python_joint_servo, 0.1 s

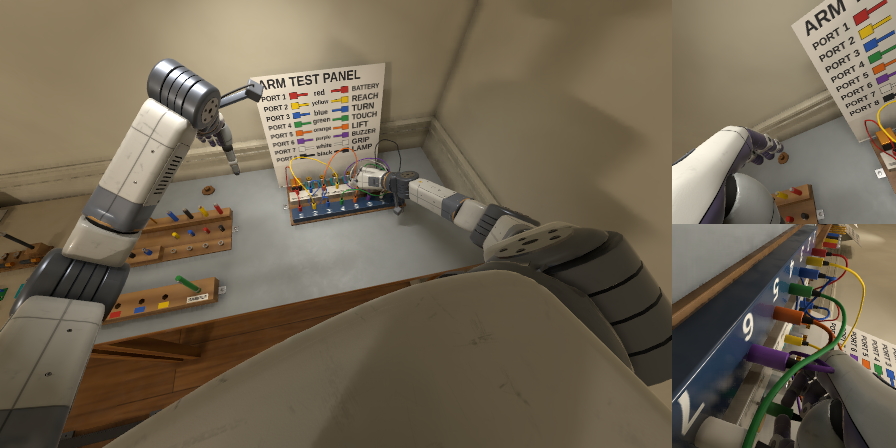R joints 21 45 -36 60 -35 21 12, 645 -428 61, 81 -28 -51, 33 94 1, 1, tips 17 35 106, 18 57 108, 7 45 63, -10 42 56, -22 42 51. L joints 64 7 -53 88 25 -99 53, 625 -13 356, 0 0 -100, -100 0 0, 96, tips 15 12 123, 21 -106 124, 4 -106 125, -13 -107 122, -28 -104 102. Torso joints 842. Base. Camera 112 -32 740, 48 -25 -84, -46 -89 0
right.servo_j([0.368, 0.792, -0.633, 1.039, -0.616, 0.359, 0.208])
right.gripper.move(0.001)
right.move_thumb(0.017, 0.035, 0.106)
right.move_index(0.018, 0.057, 0.108)
right.move_middle(0.007, 0.045, 0.063)
right.move_ring(-0.010, 0.042, 0.056)
right.move_little(-0.022, 0.042, 0.051)
left.servo_j([1.114, 0.120, -0.918, 1.536, 0.443, -1.730, 0.918])
left.gripper.move(0.096)
left.move_thumb(0.015, 0.012, 0.123)
left.move_index(0.021, -0.106, 0.124)
left.move_middle(0.004, -0.106, 0.125)
left.move_ring(-0.013, -0.107, 0.122)
left.move_little(-0.028, -0.104, 0.102)
torso.move(0.842)
base.move(0.000, 0.000, 0.000)

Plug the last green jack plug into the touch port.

right.servo_j([0.356, 0.786, -0.621, 1.036, -0.613, 0.363, 0.192])
right.gripper.move(0.000)
right.move_thumb(0.018, 0.040, 0.104)
right.move_index(0.020, 0.051, 0.105)
right.move_ring(-0.011, 0.042, 0.056)
right.move_little(-0.021, 0.042, 0.051)
left.servo_j([1.114, 0.119, -0.918, 1.535, 0.442, -1.730, 0.918])
